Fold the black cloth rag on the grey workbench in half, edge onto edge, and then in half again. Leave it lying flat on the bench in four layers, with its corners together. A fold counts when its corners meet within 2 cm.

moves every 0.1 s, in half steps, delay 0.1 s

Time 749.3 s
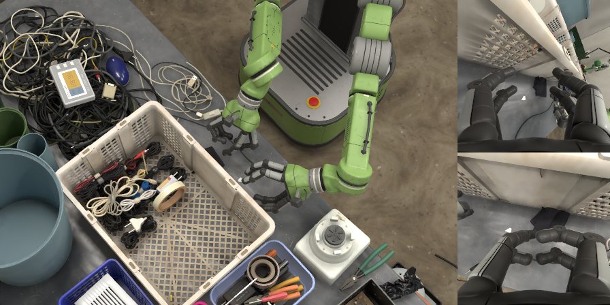C566 R499929448464578449419500558000t500500647i518511608m482511608r482489608e529888556 L516923418407537500469423556060t518538647i518462647m482462646r482538646e589889494

hold
hold
R488502497495504504500
R474506490491508507500
R461510482487512510500
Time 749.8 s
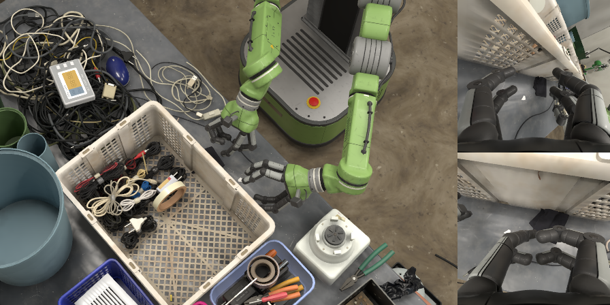C566 R498929447462577449420500560000t500500647i518511608m482511608r482489608e529888556 L516923419407537500469423556060t518538647i518462647m482462646r482538646e589889494

R453512478484514512500
R457516480486512511500
R466518486491508507500
R477518490
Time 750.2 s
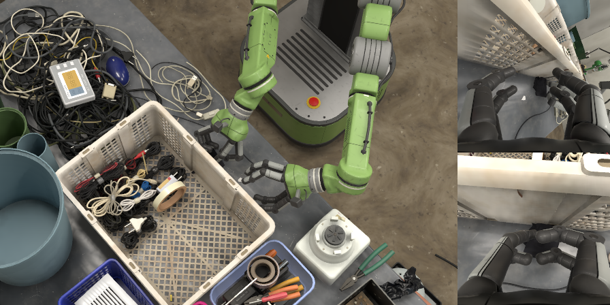C566 R489933442452569446425499566000t500500647i518511608m482511608r482489608e527887554 L516923418407537499469423556060t518538647i518462647m482462646r482538646e589889494

R485518494
R492518499
R496514501
R498514504
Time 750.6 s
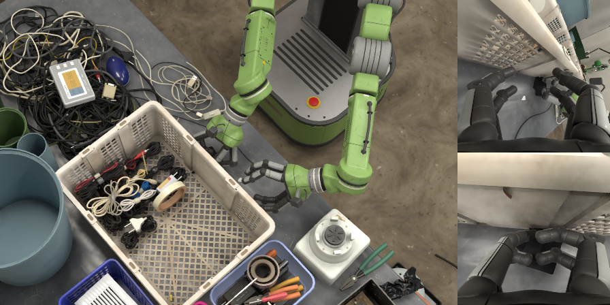C566 R486936441451568446426499567000t500500647i518511608m482511608r482489608e526885551 L516923418407537499469423556060t518538647i518462647m482462646r482538646e589889494

R500510503
R500510503
R502508503
R504506505
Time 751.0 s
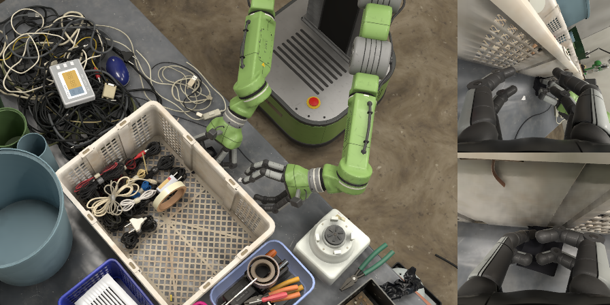C566 R486939441451568446426499567000t500500647i518511608m482511608r482489608e526884551 L516923418407537500469423556060t518538647i518462647m482462646r482538646e589889494

R505500504
R505498504
hold
R502500503
